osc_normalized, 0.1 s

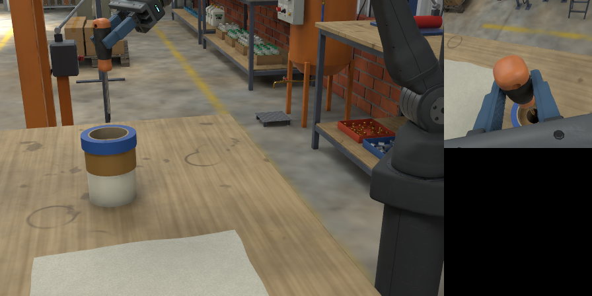R 591 -516 332, 82 -21 -53, -25 -97 -1, 33. Camera 1372 234 515, -79 -49 -36, -52 85 0

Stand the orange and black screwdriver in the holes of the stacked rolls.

[0.007, 0.002, -0.003, 0.000, 0.000, 0.000, 0.59]
